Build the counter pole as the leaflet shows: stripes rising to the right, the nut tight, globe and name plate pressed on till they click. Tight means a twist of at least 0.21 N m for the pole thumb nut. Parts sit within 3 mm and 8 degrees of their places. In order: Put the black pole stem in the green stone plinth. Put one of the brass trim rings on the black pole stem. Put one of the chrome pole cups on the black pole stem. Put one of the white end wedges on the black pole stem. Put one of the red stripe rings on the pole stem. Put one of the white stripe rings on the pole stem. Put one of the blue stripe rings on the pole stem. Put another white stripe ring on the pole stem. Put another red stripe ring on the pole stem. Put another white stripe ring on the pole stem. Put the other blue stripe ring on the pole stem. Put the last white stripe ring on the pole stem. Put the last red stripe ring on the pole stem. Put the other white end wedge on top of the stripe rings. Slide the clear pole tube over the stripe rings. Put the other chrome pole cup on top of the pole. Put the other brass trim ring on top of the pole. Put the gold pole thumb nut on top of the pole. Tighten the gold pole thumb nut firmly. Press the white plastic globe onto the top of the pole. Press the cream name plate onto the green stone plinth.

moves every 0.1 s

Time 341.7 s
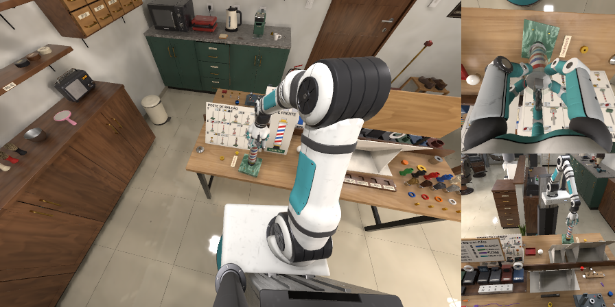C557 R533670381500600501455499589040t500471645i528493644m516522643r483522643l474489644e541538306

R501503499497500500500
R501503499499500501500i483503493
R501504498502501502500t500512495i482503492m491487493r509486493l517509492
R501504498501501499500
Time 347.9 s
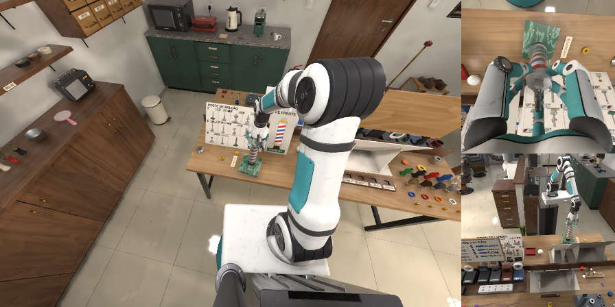C557 R534671381500600499455501589039t500471645i528497645m515523644r486523645l475486645e541539308

R501506498500501502500t500513495r508485492
R501507497501500500500
R500509498501500499500
R501506499t500509497i486499495m494489496r504489495l512509495
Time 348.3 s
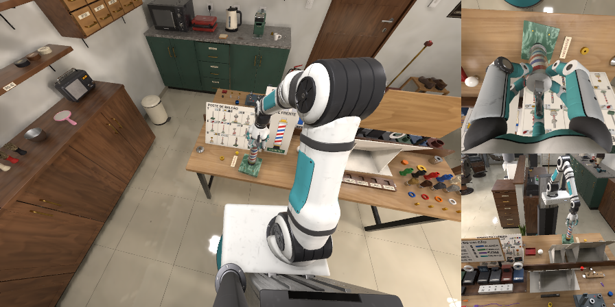C557 R534672381499600499455500590040t500471645i528497645m515523644r486524645l475486645e541539308

R501506498t500502500i496497500m499497500r500497500l502505500
Rt500497501i502497501m502503501r496503501l496501501
Rt500497501i503496501m503504501r496503502l495501501
Rt500495500i504496500m503504501r496504501l495500500
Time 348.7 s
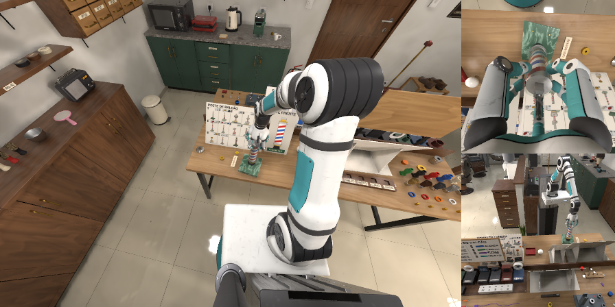C557 R533673381499600499456501590046t500468646i530494646m517525645r483526646l471488646e541540308

Rt500495500i504497500m504504500r496504500l495500500
Ri503498500m502503500r497503500
Ri502498500m502502500l497500500
Rt500498501i502498501m502502501r498502501l497500501
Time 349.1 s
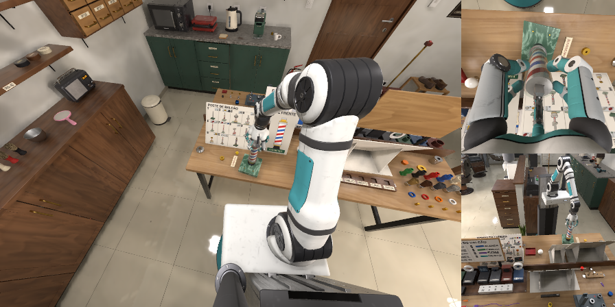C557 R534674381499600499456500590055t500464646i534490646m520529646r480529646l467488646e541540308

Rt500495501i505497501m504505501r496504501l494499501
R501498500t500492500i508497500m505507500r494506500l492498500
Rm504506500
Ri504498500l496499500
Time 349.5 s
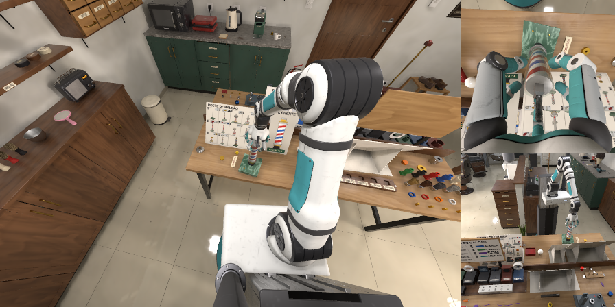C557 R534673381499600499456500590070t500456647i541487646m525535646r475534646l460487646e541540308

Rt500499500
hold
hold
R501493499
R501484499
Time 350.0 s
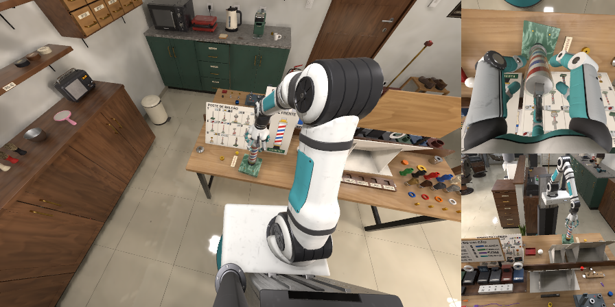C557 R534673381499600499456500590073t500455647i542486647m526536646r474536646l458486647e541539308

R501472498
R501463498
R497459500
R490462503500499500500
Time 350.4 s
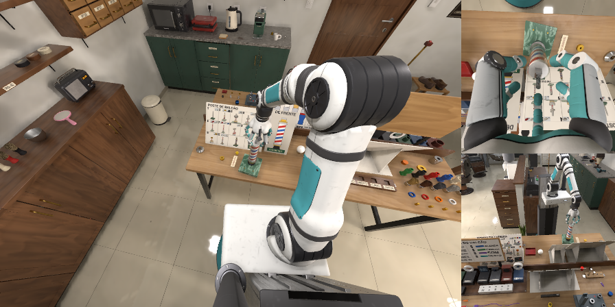C557 R533658381499600500456500590073t500455647i542486647m526536646r474536646l458486647e542535300

R476471507500498500500
R463480512500497500500
R454489514499496500500
R451494516500496500500i501500500m501500500r500501500l499500500
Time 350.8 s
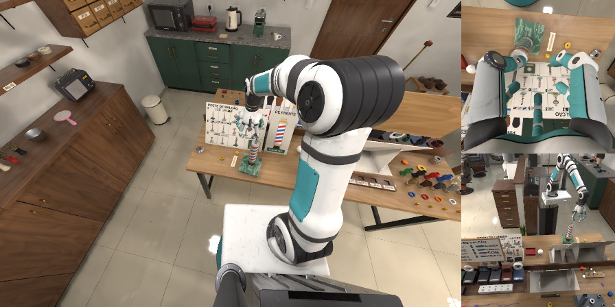C557 R518649386500600499452501588073t500455647i542486647m526536646r474536646l458486647e537535300

R453504515500496501500
R456515513500495501500
R460527513500495501500
R462535512501496501500
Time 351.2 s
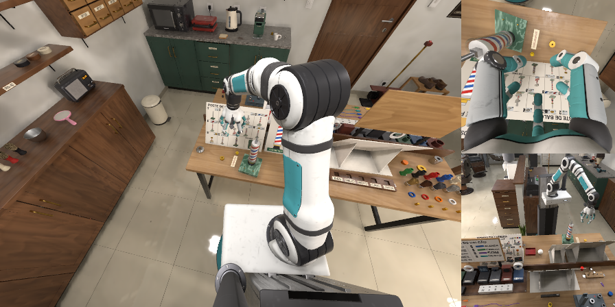C557 R499655392500600499446501584073t500455647i543486647m526536646r474537646l457486647e529542309

R464539511501496501500
R465540511501496500500t500499500m500501500
R464540511501496500500
R463540511501495501500
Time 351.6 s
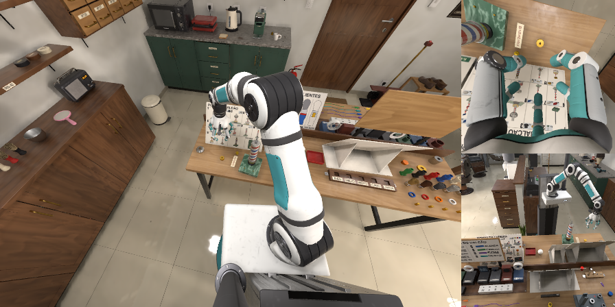C557 R483673398501600499441501581074t500455647i543486647m526536646r474537646l457486647e519554320

R464540511500495501500
R464540511500496501500
R464540511501496501500
R464540511501496501500
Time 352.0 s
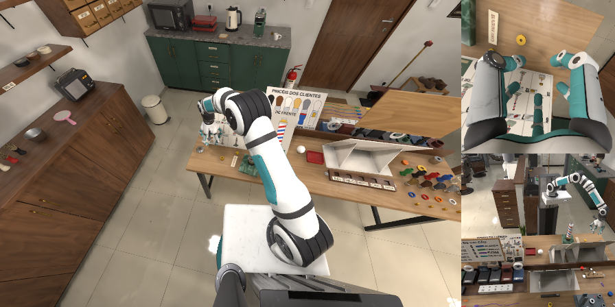C557 R467690403500600499436501577074t500455647i543486647m526537646r474537646l457486647e509571329

R464539511501496501500
R464539511501496501500i501500500m501501500r499501500l499500500
R465539511501495501500
R468538510501495500500
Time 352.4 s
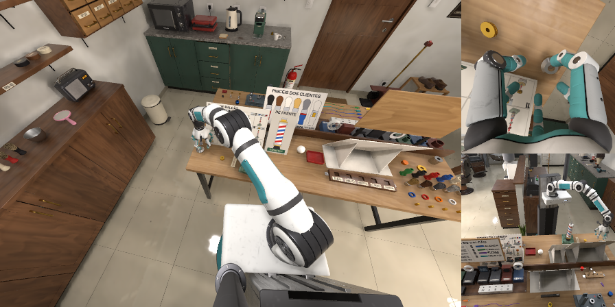C557 R451707408500600499431501572075t500455647i543486647m527537646r473537646l457486647e499593334

R475532508
R483525505501498501500
R492515503
R498508501
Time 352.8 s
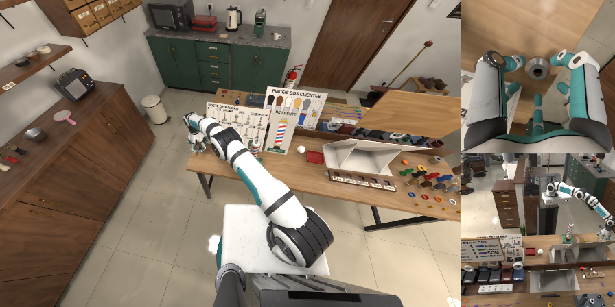C557 R443719410500600499428501570076t500455647i544486647m527537646r473537646l457486647e496612335

hold
hold
hold
hold
hold
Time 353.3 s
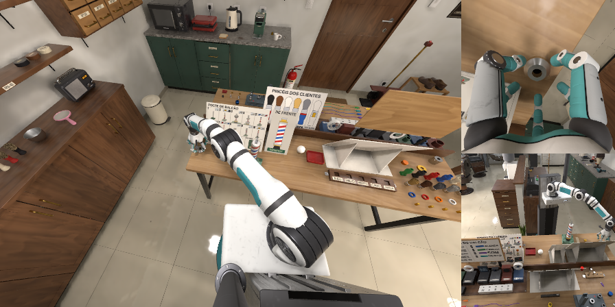C557 R443720411500600500428500570076t500455647i544486647m527537646r473537646l456486647e496613335

hold
hold
R502498498
hold
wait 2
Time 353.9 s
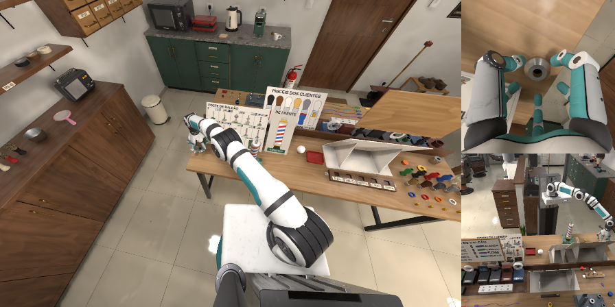C557 R443720410500600500428500570076t500455647i544486647m527537646r473537646l456486647e496613335

R502503499
R502509499
R502515499
R502518499
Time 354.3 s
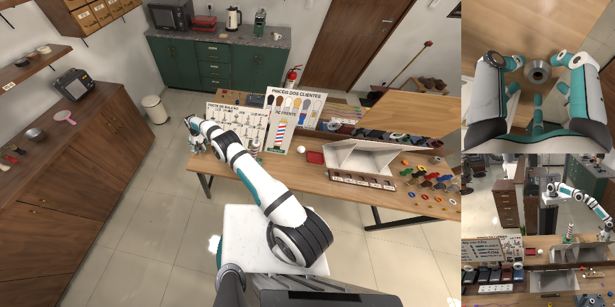C557 R443724411500600499428500570076t500455647i544486647m527537646r473537646l456486647e496617335

R502515499
R502510499
hold
hold
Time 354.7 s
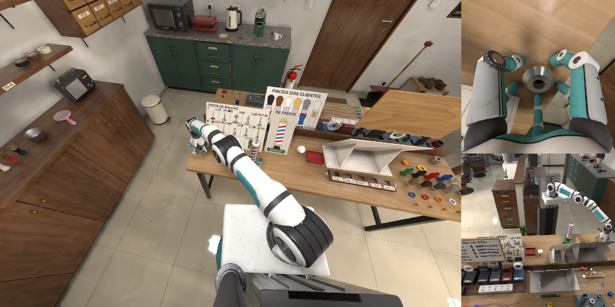C557 R443729411500600499428500570076t500455647i544486647m527537646r473537646l456486647e496622335

hold
R501499498t500502500i498500500m499499500r501499500l502500500
Rt500504500i496501500m497496500r502496500l504501500
hold
Ri496501499l504501499
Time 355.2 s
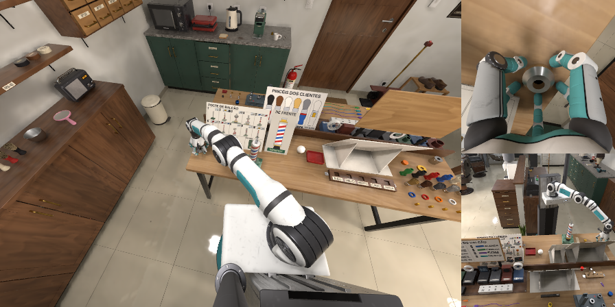C557 R443729411500600500428500570069t500458647i541487647m525535646r474535646l459487647e496622335

Rt500507498i491503497m495493498r505493498l509503497
Rt500503500i498501500m499499500r501499500l502501500
Rt500503500i497501501m498497501r503497501l502501501
Rt500502500i498501500m498498500r502498500l502501500
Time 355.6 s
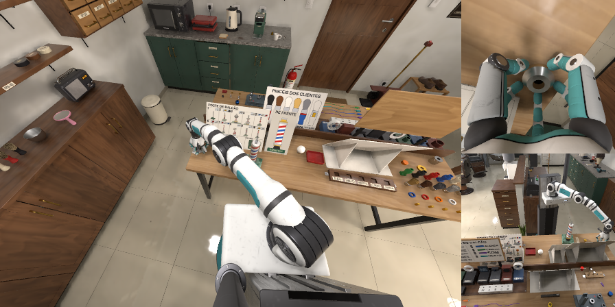C557 R443729411500600500428500570061t500462646i537488646m523531646r477532646l464488646e496622335

Rt500508498i489503497m493490497r507490497l511503497
Rt500500501i500500501m500499500r501499500l501500500
Rt500503499i495502499m497496499r503495499l504501499
Rt500508497i488504496m493490496r508490496l511504496
Rt500513495i481506492m489485493r511484493l518506493
hold
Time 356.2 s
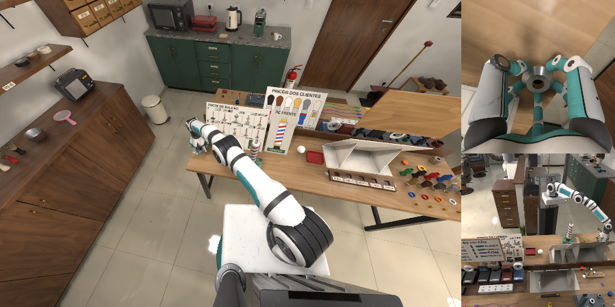C557 R443729411500600499428500570052t500466646i533490646m520527645r480528646l468489645e496622335

hold
Rr510486493
hold
Ri483504493
hold
R501496499
R501494499
R501490499
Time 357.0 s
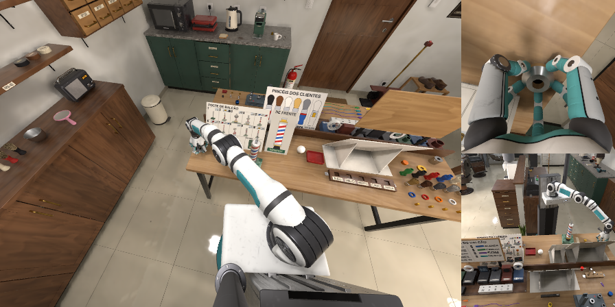C557 R443728411500600499428500570052t500465646i533490646m520527645r480528646l468489645e496621335

R502487498
R502485498
R501487499
R501492499
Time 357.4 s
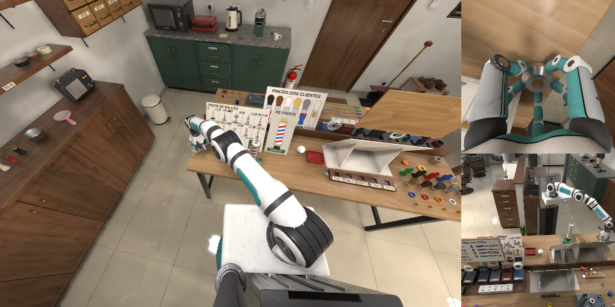C557 R443723411500600500428500570052t500465646i533490646m520527645r480528646l468489645e496616335

hold
Rr509485493l516507493
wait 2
R505492497
R509484496500502500500
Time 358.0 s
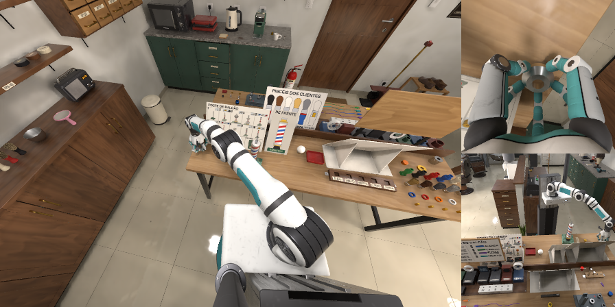C557 R444722410500600499428500570052t500465646i533490646m520527645r480528646l468489645e496613335

R518473495501505500500
R526466491500507500500
R532460489500509500500i482504493
R535460487500510500500
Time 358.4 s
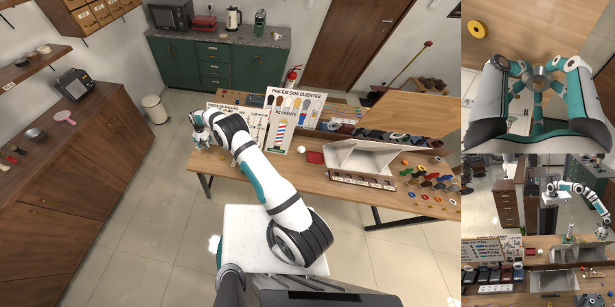C557 R454709407500600500436500577052t500465646i533489646m520527645r480528646l468489645e500592334

R536460487500510500500
R536459486499510500500
R536459487499511499500
R537459486499511499500
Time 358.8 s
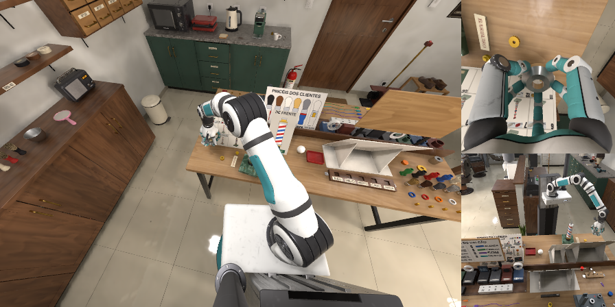C557 R468693402499600501448499586052t500465646i533489646m520527645r480528646l468489645e509570329

R537459487499510499500
R536459487499510500500
R536459488500511500500
R537459488500511499500
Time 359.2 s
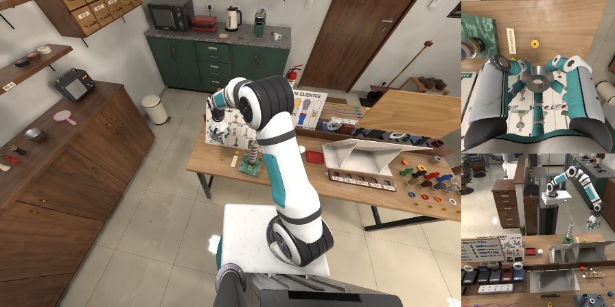C557 R484676397499600501462499593052t500465646i533489646m520527645r480528646l468489645e519554320

R536459487499510499500
R536460487499510500500
R537461487499510500500
R539463486500511500500i482503492r508485493
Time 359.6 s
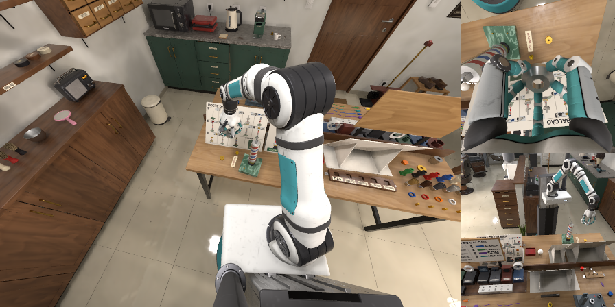C557 R499659392499600500477500597052t500465646i533489646m520527645r480528646l468489645e529542310

R542470486500511499500
R545478485499510499500
R549485484499510500500
R550490484500510500500
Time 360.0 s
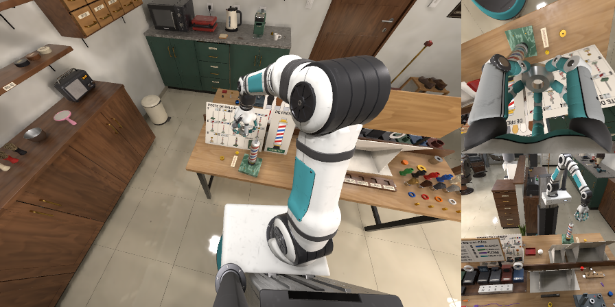C557 R518649386499600500492500600052t500465646i532489645m520527645r480528646l468489645e538535300

R544494485500509499500
R535498487500507499500
R522502491500504499500
R511504495500502500500
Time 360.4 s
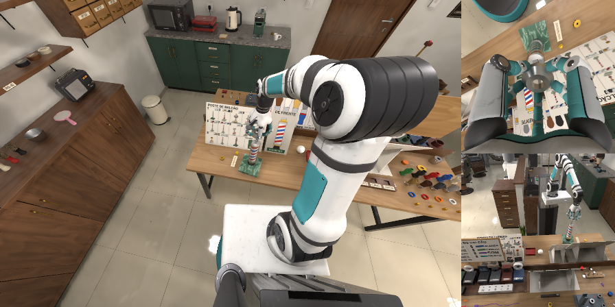C557 R532649381500600500503500600052t500465646i532489645m520527645r480528646l468489645e542533294

R504504498
R502503499
R501501499
hold
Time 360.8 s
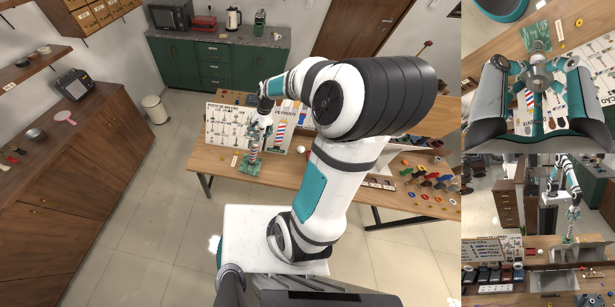C557 R533650381500600500503500600052t500465646i532489645m520527645r480528646l468489645e542533295

hold
hold
Ri482504493m491488494r507484493
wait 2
R501502499499500500500
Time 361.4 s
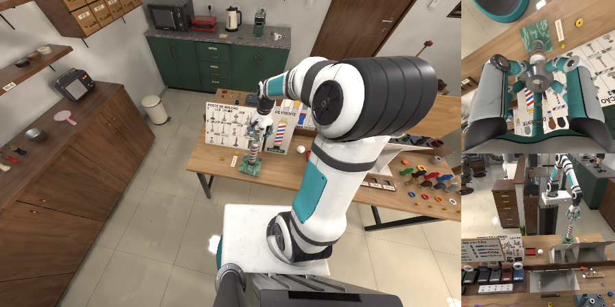C557 R533650381500600500503500600052t500465646i532489646m520527645r479527646l468489645e542533295

R501506499
R501511499499500500500
R501515499499500500500
R501519499
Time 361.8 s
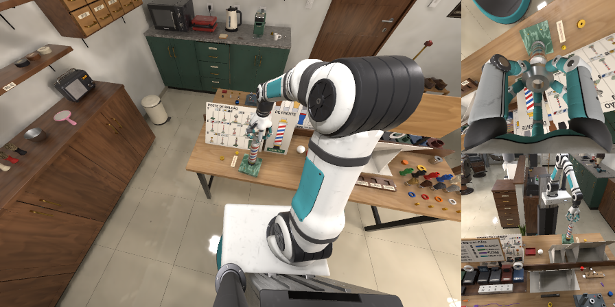C557 R533655381500600498503502600052t500465646i532489646m520527645r479527646l468489645e542534298

R501520499
R501519499
R501517499
R501512499
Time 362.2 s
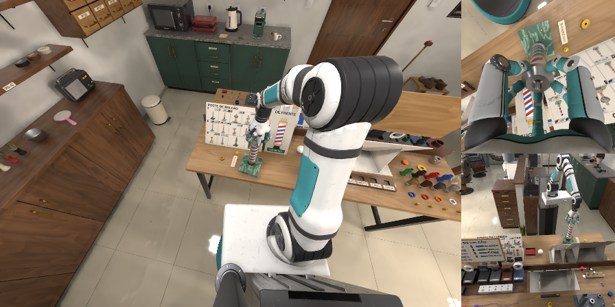C557 R533664381500600498503502600052t500465646i532489646m520527645r479527646l468489645e542537303

R501508498
R501504499
R501502500
R502501499
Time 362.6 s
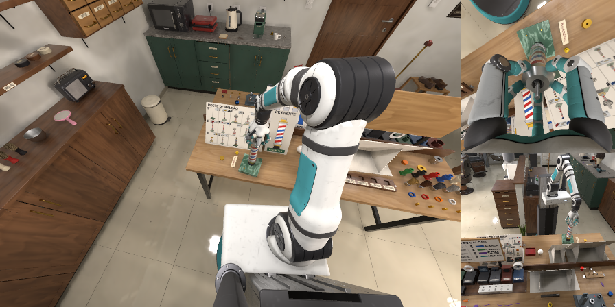C557 R533666381500600498503502600052t500465646i533489646m520527645r479527646l468489645e541537305

R502501497
R501501498
R500502499
Rt500509497i487505494m491488494r510489494l515505494
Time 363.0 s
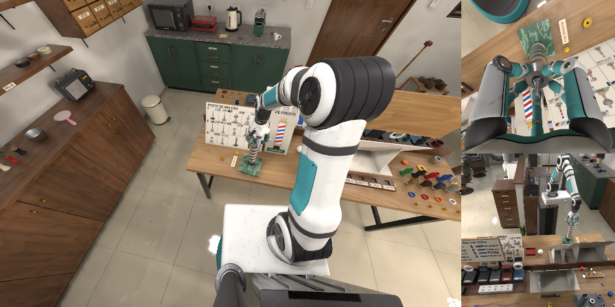C557 R533666381500600499503501600039t500471644i522491642m516523643r483518642l475493642e541538305

R502503498i492504497r509494497
R503504498t500509497i492504497m492488495
R502505498t500506498i493502498m496494498r505496498l508501498
R501507498t500503500i494501498m498497500r502497499l506500499
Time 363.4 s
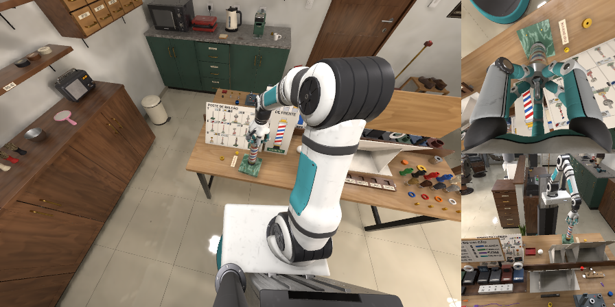C557 R533666381500600498503502600028t500476642i523493642m512517641r488517642l477494642e541538305

R501508497t500501501i496501500m500499501r501499501l504500500
Rt500497502i500499501m502502502r498502502l500498501
Rt500491503i507497503m506508503r494508503l493496503
Rt500488504i513495504m509512504r491512504l487494504
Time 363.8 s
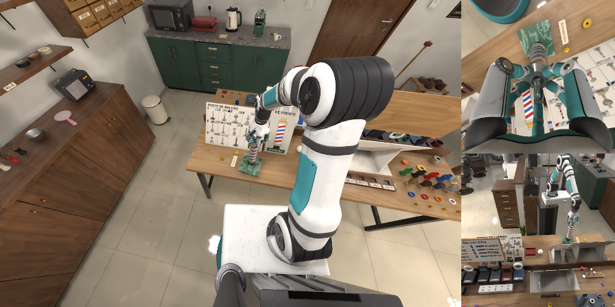C557 R533666382500600499503501600031t500474643i523494643m513518643r487518642l477494643e541538306

Rt500487504i514494504m510513504r490513504l487494504
Rt500488503i514495504m510512504r491512504l486495504
Ri513495504m509512504r491512504l487495504
Rt500499500i513495504m506507502r494508503l487495504
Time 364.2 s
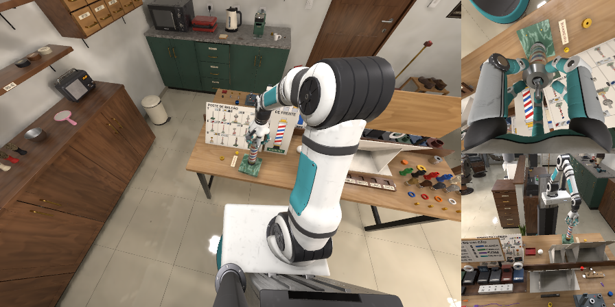C557 R533667381500600498503502600061t500461647i535489646m523531647r478531647l465489646e541538306

Rt500499500i507497501m501502500r498502500
Rt500496500m501502499r499502499l497499499
Rt500496500i501500499l499500499
hold
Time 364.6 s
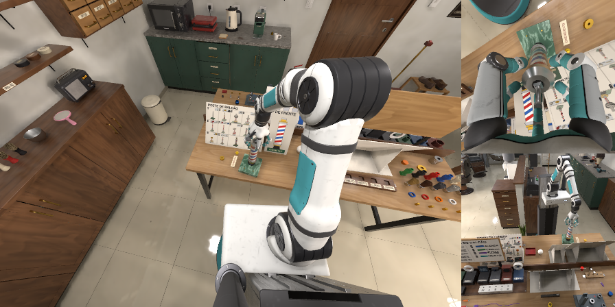C557 R533668381500600498503502600068t500458647i542486647m525534646r475534647l459486647e541538306

Rt500499500m501501500r499501500
Rt500496500i503499500m503503500r497503500l496499500
Rt500495500i504499500m503504500r497504500l495499500
Ri504499500l496499500
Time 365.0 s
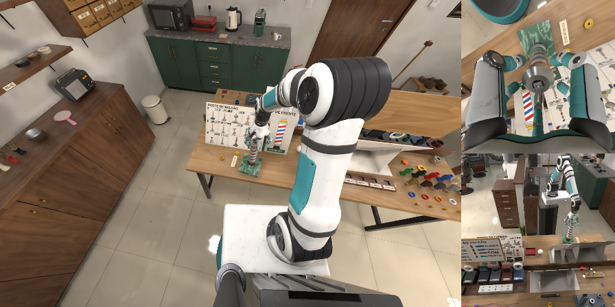C557 R533668381500600498503502600077t500453647i544486647m527537646r473538646l456486647e541538306

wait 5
R501500499
hold
R501500499
hold
hold
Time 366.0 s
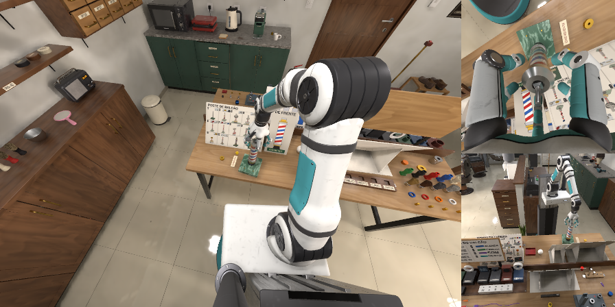C557 R533669381500600498503502600080t500452647i546485647m528539646r472539646l454485647e541538306

R501493499
R501484499
R501473498
R504467497500501500500
